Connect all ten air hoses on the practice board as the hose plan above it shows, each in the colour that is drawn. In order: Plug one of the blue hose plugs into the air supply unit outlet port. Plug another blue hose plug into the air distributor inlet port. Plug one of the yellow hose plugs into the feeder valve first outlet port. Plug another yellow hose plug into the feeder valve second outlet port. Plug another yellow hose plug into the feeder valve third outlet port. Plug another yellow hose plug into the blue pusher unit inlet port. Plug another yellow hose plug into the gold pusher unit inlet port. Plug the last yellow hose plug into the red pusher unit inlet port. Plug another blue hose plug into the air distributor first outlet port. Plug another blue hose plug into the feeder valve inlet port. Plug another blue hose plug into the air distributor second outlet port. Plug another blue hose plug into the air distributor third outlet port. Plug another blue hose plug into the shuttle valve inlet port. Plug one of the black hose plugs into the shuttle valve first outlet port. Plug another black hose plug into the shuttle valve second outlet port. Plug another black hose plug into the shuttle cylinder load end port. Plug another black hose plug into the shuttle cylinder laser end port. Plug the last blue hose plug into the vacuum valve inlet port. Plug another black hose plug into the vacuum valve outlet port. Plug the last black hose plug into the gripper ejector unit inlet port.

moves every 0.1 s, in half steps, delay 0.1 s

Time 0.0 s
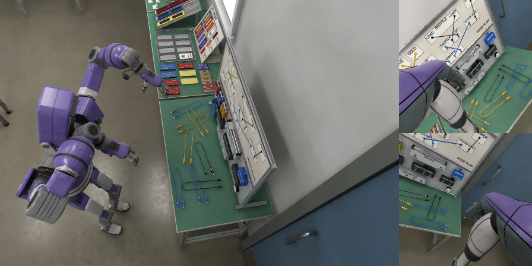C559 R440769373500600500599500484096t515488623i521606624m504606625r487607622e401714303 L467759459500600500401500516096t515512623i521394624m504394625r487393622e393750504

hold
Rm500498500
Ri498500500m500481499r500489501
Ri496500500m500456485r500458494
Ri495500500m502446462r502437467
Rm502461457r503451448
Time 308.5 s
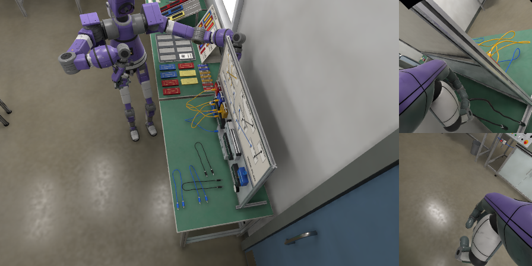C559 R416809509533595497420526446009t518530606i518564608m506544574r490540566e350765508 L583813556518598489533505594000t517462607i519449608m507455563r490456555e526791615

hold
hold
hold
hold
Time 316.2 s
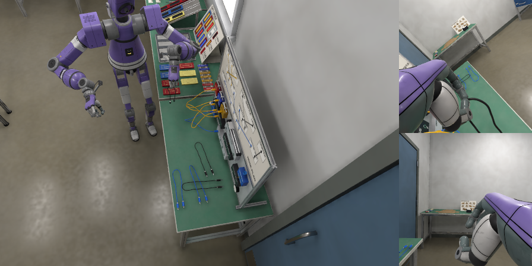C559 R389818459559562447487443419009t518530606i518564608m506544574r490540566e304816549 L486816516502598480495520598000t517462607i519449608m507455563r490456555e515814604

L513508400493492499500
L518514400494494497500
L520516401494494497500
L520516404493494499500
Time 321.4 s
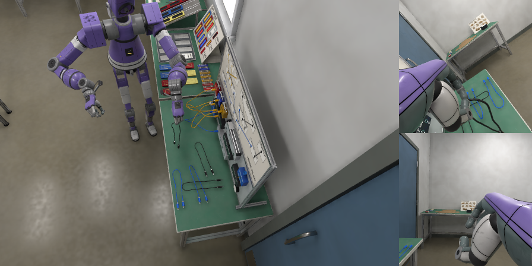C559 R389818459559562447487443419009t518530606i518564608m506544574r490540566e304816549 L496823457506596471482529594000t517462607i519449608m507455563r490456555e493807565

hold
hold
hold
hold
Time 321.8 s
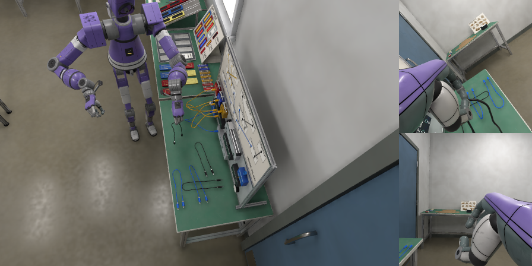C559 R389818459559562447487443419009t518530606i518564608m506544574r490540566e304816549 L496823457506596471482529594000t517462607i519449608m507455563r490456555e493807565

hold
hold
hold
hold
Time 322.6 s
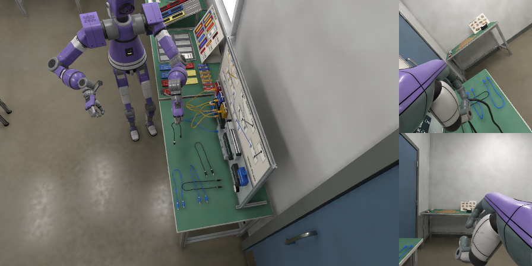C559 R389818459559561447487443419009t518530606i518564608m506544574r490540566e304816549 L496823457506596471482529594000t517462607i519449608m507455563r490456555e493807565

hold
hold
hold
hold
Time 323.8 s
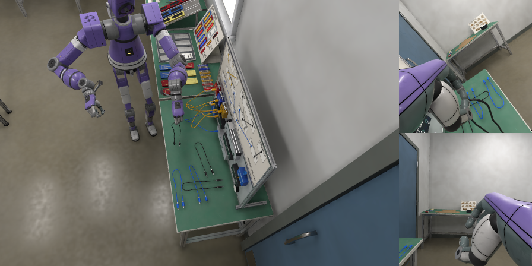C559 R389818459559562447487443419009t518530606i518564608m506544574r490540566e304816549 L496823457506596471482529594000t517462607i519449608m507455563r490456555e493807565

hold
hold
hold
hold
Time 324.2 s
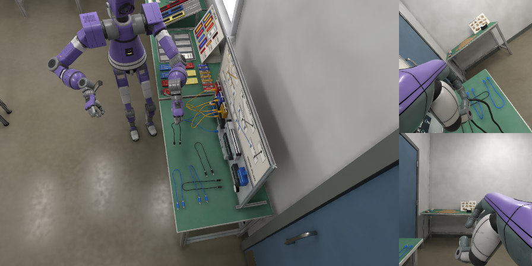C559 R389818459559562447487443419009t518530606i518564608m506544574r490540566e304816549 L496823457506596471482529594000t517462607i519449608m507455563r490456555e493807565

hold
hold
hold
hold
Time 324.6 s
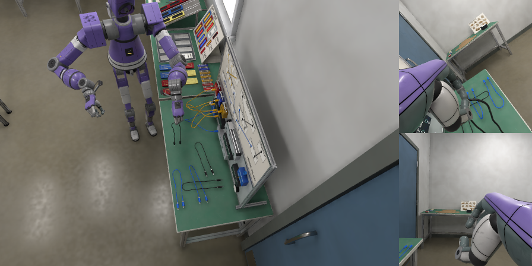C559 R389818459559561447487443419009t518530606i518564608m506544574r490540566e304816549 L496823457506596471482529594000t517462607i519449608m507455563r490456555e493807565

hold
hold
hold
hold
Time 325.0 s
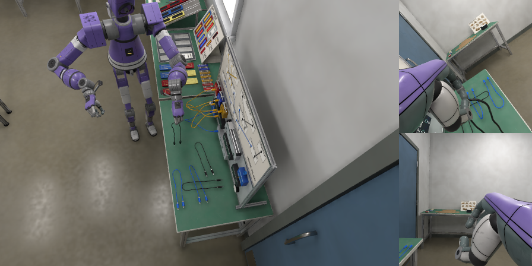C559 R389818459559561447487443419009t518530606i518564608m506544574r490540566e304816549 L496823457506596471482529594000t517462607i519449608m507455563r490456555e493807565

hold
hold
L502520504
L500542508
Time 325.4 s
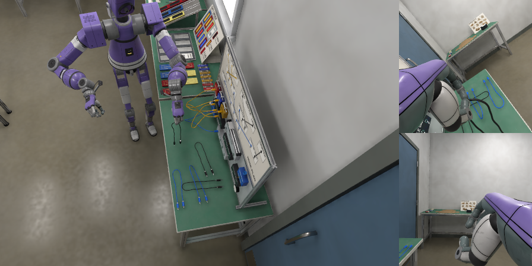C559 R389818459559561447487443419009t518530606i518564608m506544574r490540566e304816549 L496825457506596471482529594000t517462607i519449608m507455563r490456555e493808565

L499562518503500500500
L496572531504500501500
L489572547504500501500
L487568559504500501500
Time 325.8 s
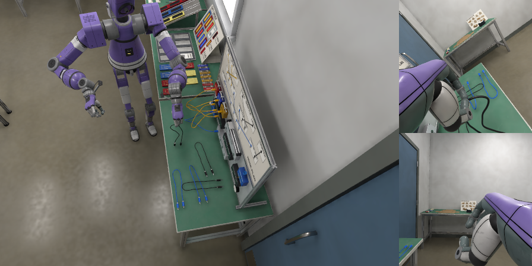C559 R389818459559562447487443419009t518530606i518564608m506544574r490540566e304816549 L495837462506596473482527595000t517462607i519449608m507455563r490456555e494814569

L489562563507500501500e517538556
L490564567507500501500
L489564568507500501500
L487566567507500501500
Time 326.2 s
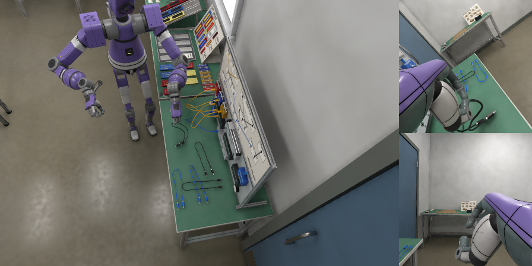C559 R389818459559561447487443419009t518530606i518564608m506544574r490540566e304816549 L492851477505597477482523596000t517462607i519449608m507455563r490456555e497823582

L487560564506500503500
L487562564509500502500
L487564564509500502500
L484562564507500501500
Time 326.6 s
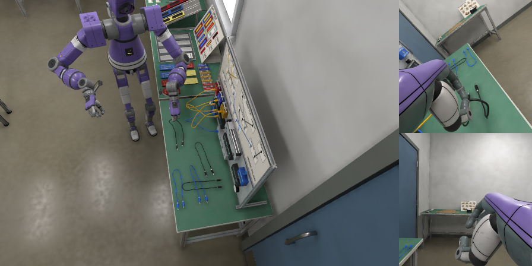C559 R389818460559561447487443419009t518530606i518564608m506544574r490540566e304816549 L489865491504598482481518597000t517462607i519449608m507455563r490456555e498831595

L487560567507500501500
L489558568507502501500
L492560568509500502500
L491562565509500502500
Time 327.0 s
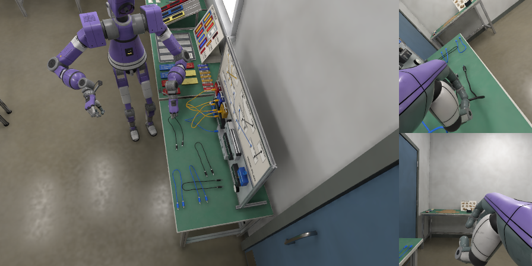C559 R389818459559561447487443419009t518530606i518564608m506544574r490540566e304816549 L486878506503599487482513597000t517462607i519449608m507455563r490456555e498835608

L490566564509500502500e501506550
L490562558507500501500
L491548546507500501500
L494532530
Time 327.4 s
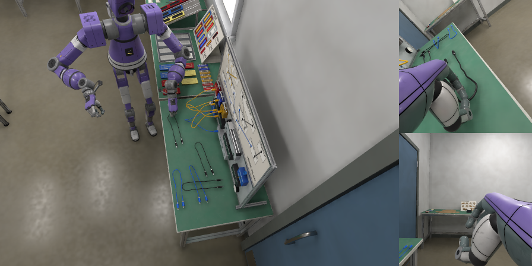C559 R389818459559561447487443419009t518530606i518564608m506544574r490540566e304816549 L484892520502600493481507598000t517462607i519449608m507455563r490456555e498837619

L499514513
hold
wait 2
Lt501493496i501505496m500500501r500501501
Lt501500498i500498498m500500502r500502504
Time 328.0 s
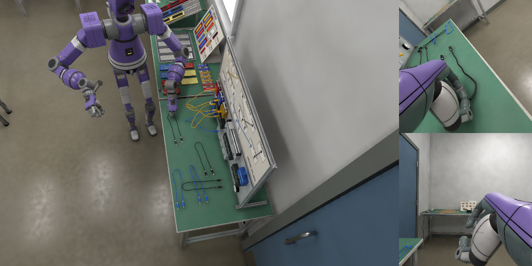C559 R389818459559562447487443419009t518530606i518564608m506544574r490540566e304816549 L484895523502600494481506598000t517462607i519449608m507455563r490456555e497838622

Lt500507500i499489499m500501506r500502507
Lt500510500i498487500m500501510r500500507
Lr500501506
Lr500501504
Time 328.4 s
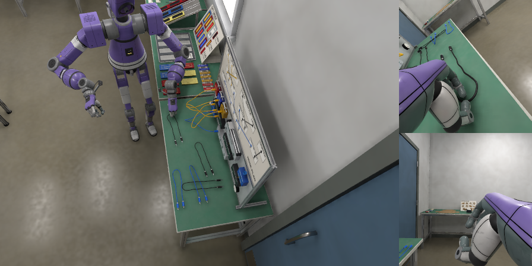C559 R389818459559561447487443419009t518530606i518564608m506544574r490540566e304816549 L484895523502600494481506598005t517467607i518439607m507456569r490458562e497838622

Li500499500
Lm500500501
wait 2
L499480499
L498458496
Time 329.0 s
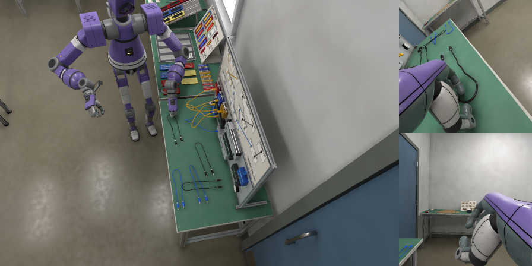C559 R389818459559561447487443419009t518530606i518564608m506544574r490540566e304816549 L484895523502600494481506598011t517471607i518435608m507456574r490459566e497838622

L502432491497500500500
L505416491496498499500
L507408487491496498500
L506408484487494496500
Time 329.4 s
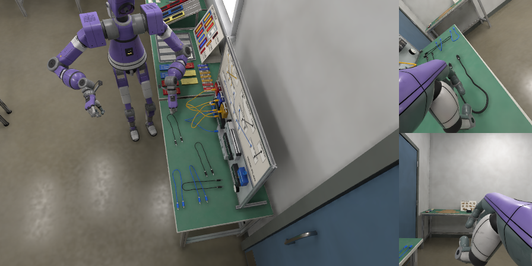C559 R389818459559561447487443419009t518530606i518564608m506544574r490540566e304816549 L484878521502600491480509598011t517471607i518435608m507456574r490459566e501834621

L508410483484492496500e515486489
L508408483484494496500
L505408483484494496500
L505410483484494496500
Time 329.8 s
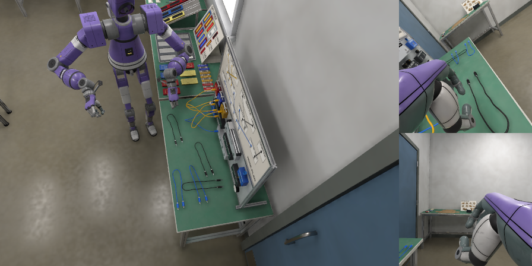C559 R389818459559561447487443419009t518530606i518564608m506544574r490540566e304816549 L486858517506598480476521595011t517471607i518435608m507456574r490459566e504831618

L506410481484492496500
L509414481484492496500
L508436488487496496500
L505458494493498496500
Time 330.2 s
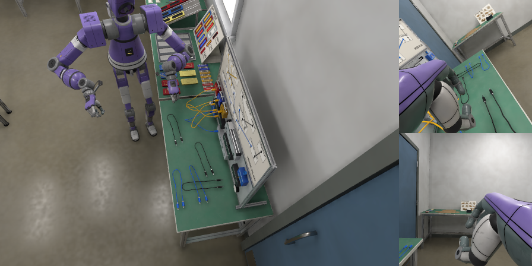C559 R389818459559561447487443419009t518530606i518564608m506544574r490540566e304816549 L488841513510595470472531591011t517471607i518435608m507456574r490459566e505830614

L503480497
hold
L500500500
hold
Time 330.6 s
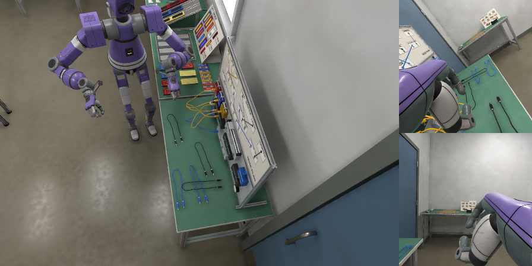C559 R389818459559561447487443419009t518530606i518564608m506544574r490540566e304816549 L488835512511594467472535589011t517471607i518435608m507456574r490459566e506829612

hold
B503497497
B508491492
B513484487
B517477482
B521472479
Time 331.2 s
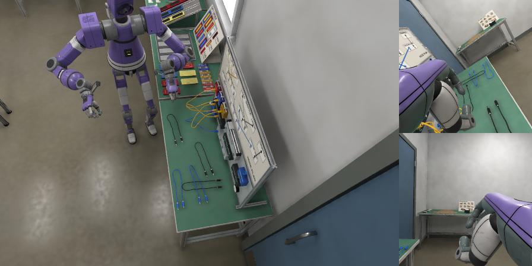C559 R384818456557561446485443419009t518530606i518564608m506544574r490540566e301816547 L485835506511594467474535590011t517471607i518435608m507456574r490459566e504829606

B524469475
B526467473
B527466472
B527466473
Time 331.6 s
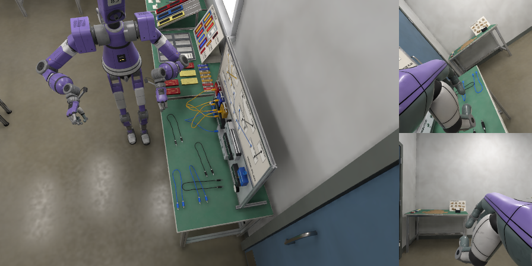C559 R361818441553561441478443421009t518530606i518564608m506544574r490540566e285816538 L466835483508594466481535592011t517471607i518435608m507456574r490459566e492829578

B525467474
B522470476
B520475479
L502500504499500501500 B516480483
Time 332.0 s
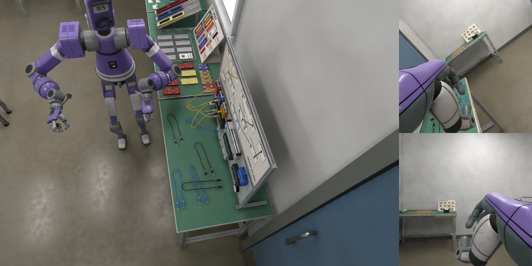C559 R342818431549562438473443422009t518530606i518564608m506544574r490540566e274816534 L449835465506594466488534593011t517471607i518435608m507456574r490459566e484829561

B511486489
B506492494
B503498498
B504500500
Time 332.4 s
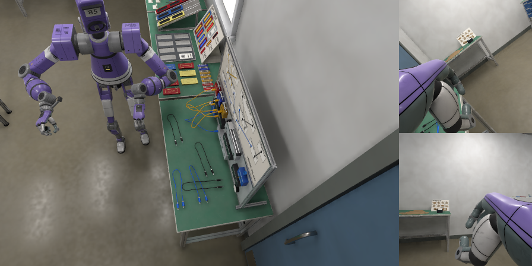C559 R331818426546562436470443423009t518530606i518564608m506544574r490540566e267816531 L439835456504594466491535593011t517471607i518435608m507456574r490459566e477829551

L503500500 B509500500
B515499500
B520499500
B525499500
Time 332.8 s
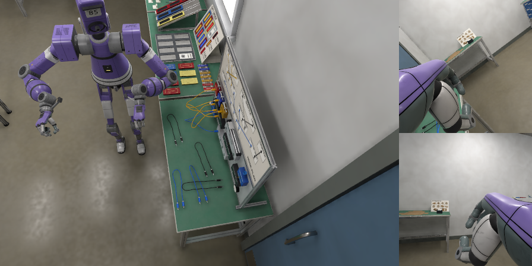C559 R332818422546561436470443424009t518530606i518564608m506544574r490540566e268816526 L440835452504594465491535593011t517471607i518435608m507456574r490459566e478829545

B530499500
B534499500
B538498500
B542498500
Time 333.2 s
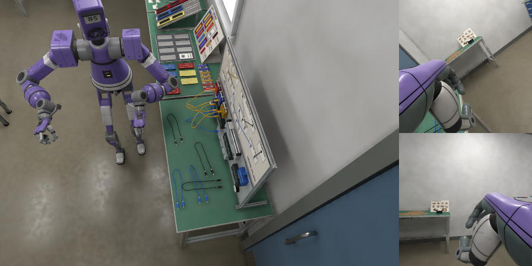C559 R334818408546561436470443424009t518530606i518564608m506544574r490540566e270816511 L442835438504594465491535593011t517471607i518435608m507456574r490459566e481829530

B547498500
B551498500
B554498500
B557498500
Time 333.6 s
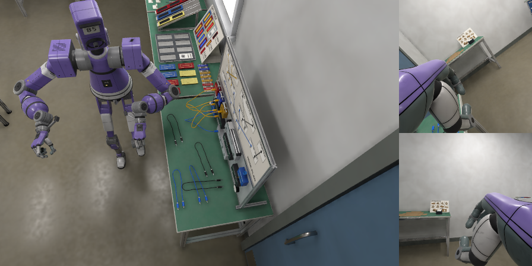C559 R337818387546561436470443424009t518530606i518564608m506544574r490540566e274816489 L445835417504594465491535593011t517471607i518435608m507456574r490459566e484829509

B561498500
B564498500
B565498500
B568497500
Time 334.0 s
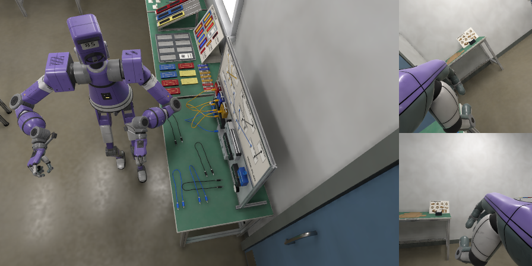C559 R341818360546562436470443423009t518530606i518564608m506544574r490540566e278816462 L449835390504594465491535593011t517471607i518435608m507456574r490459566e488829481

B571497500
B572497500
B573497500
B574497500
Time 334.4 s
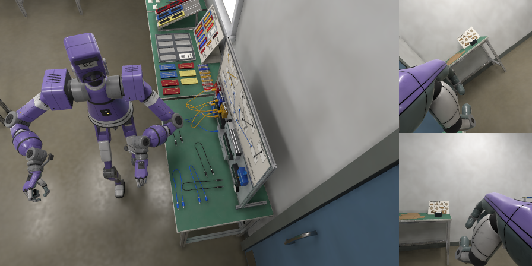C559 R346818329546561436470443424009t518530606i518564608m506544574r490540566e282816431 L454835360504594465491535593011t517471607i518435608m507456574r490459566e493829450

B573498500
B575498500
B574497500
B572497500
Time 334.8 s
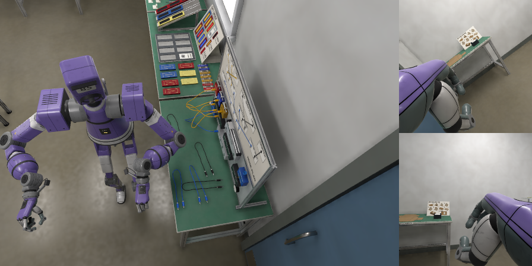C559 R351818297546562436470443424009t518530606i518564608m506544574r490540566e287816399 L459835327504594465491535593011t517471607i518435608m507456574r490459566e498829418

B572497500
B572497500
B568498500
B567498500
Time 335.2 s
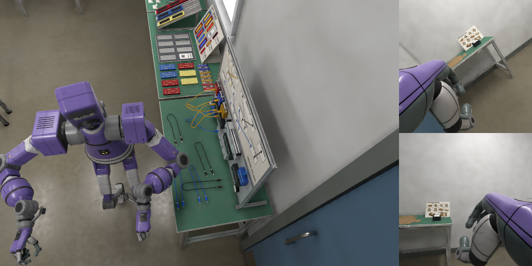C559 R355818270546562436470443423009t518530606i518564608m506544574r490540566e291816375 L463835300504594465491535593011t517471607i518435608m507456574r490459566e501829394

B565498500
B563497500
B559497500
B557498500
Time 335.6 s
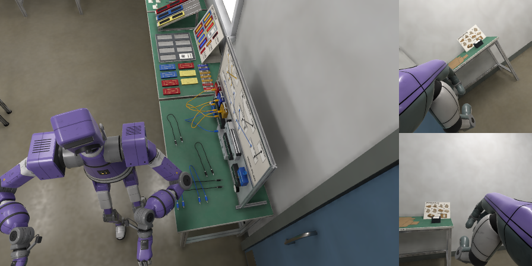C559 R360818238546562436470443423009t518530606i518564608m506544574r490540566e296816340 L468835268504594466491535593011t517471607i518435608m507456574r490459566e507829360

B554498500
B549498500
B545499500
B540499500
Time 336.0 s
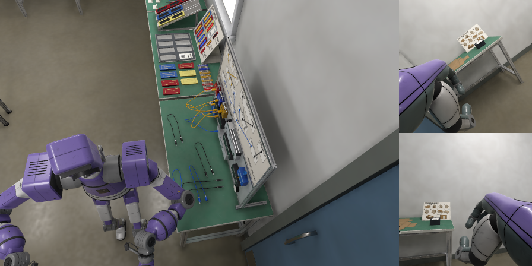C559 R363818217546562436470443423009t518530606i518564608m506544574r490540566e299816323 L471835248504594466491535593011t517471607i518435608m507456574r490459566e509829342

B536499500
B532499500
B527499500
B523499500
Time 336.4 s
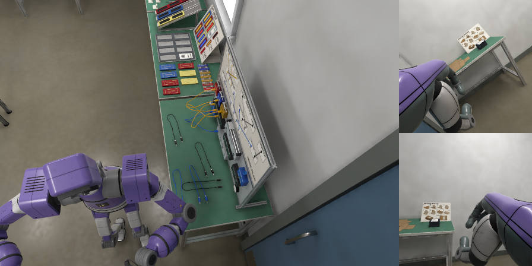C559 R366818200546562436470443423009t518530606i518564608m506544574r490540566e302816304 L474835230504594466491535593011t517471607i518435608m507456574r490459566e512829324

B518499500
B512499500
B507500500
hold
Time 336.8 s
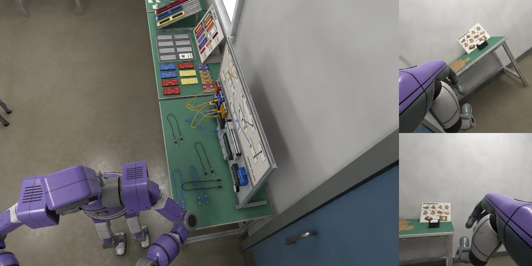C559 R367818193546562436470443423009t518530606i518564608m506544574r490540566e303816299 L475835223504594466491535593011t517471607i518435608m507456574r490459566e513829318

B502498505
B505495512
B510493521
B514491528
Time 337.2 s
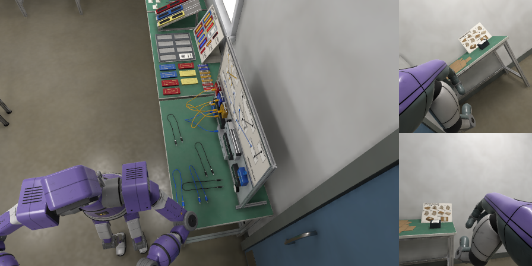C559 R369817192547561437471443423009t518530606i518564608m506544574r490540566e303816296 L476835224504594465490535593011t517471607i518435608m507456574r490459566e513829318

B517489536
B520486542
B524484549
B527482555
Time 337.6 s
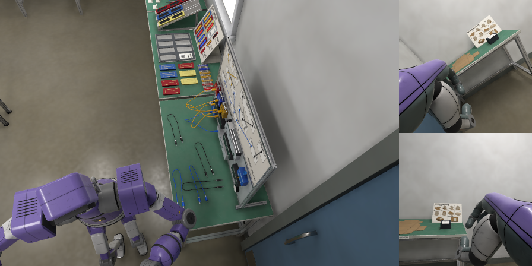C559 R380818180553561442479443420009t518530606i518564608m506544574r490540566e304816277 L484835223508594466480535592011t517471607i518435608m507456574r490459566e511829321

B530481561
B531480565
B534479570
B536478574
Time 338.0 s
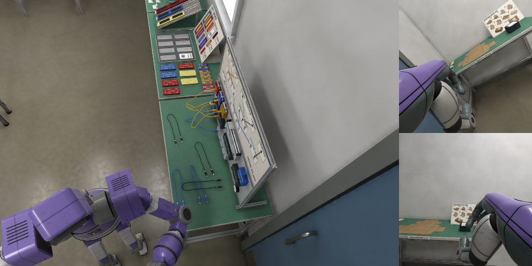C559 R407818160564562454496443418009t518530606i518564608m506544574r490540566e315816234 L500835224515594468461535585011t517471607i518435608m507456574r490459566e505829326

B538476578
B539475581
B539476581
B540475583
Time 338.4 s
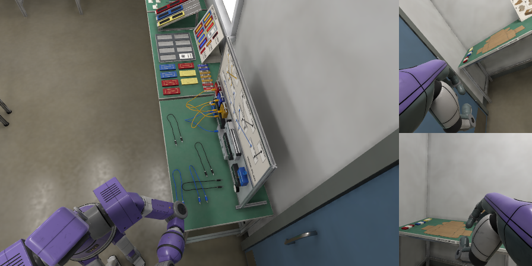C559 R442818145573562471516443419009t518530606i518564608m506544574r490540566e335816195 L517835229522594473442535574011t517471607i518435608m507456574r490459566e498829330

B541475584
B540475581
B539476579
B538477578
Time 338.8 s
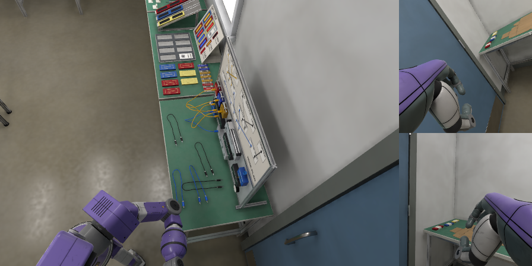C559 R478818139578562488533443425009t518530606i518564608m506544574r490540566e358816168 L532835237527594478427535559011t517471607i518435608m507456574r490459566e492829331

B537477578
B535477573
B533479568
B530480563
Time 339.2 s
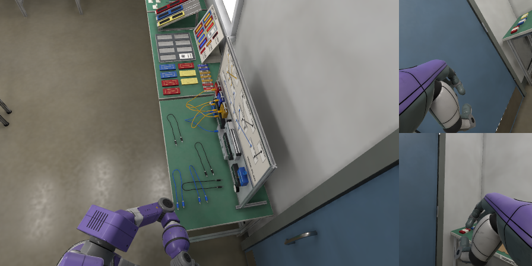C559 R520818142578562508552443436009t518530606i518564608m506544574r490540566e401816137 L547835251532594486415535538011t517471607i518435608m507456574r490459566e483829331

B528482558
B525483553
B522486546
B519487540
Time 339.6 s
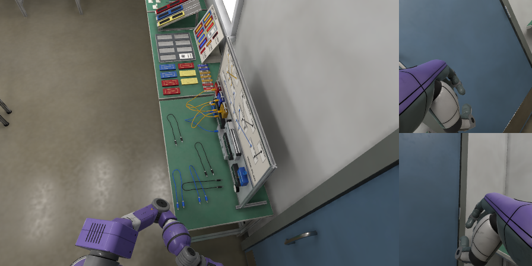C559 R543818149576562520561443445009t518530606i518564608m506544574r490540566e422816127 L554835261534594491410535525011t517471607i518435608m507456574r490459566e479829331

B515489533
B512492526
B508495517
B504497509
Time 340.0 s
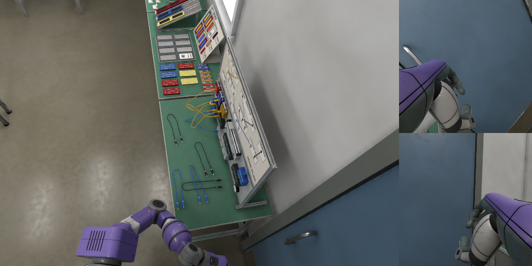C559 R560818157573562529567443452009t518530606i518564608m506544574r490540566e442816121 L557835269534594495407535515011t517471607i518435608m507456574r490459566e475829330

B501498504
B501498507
B503497515
B505495524
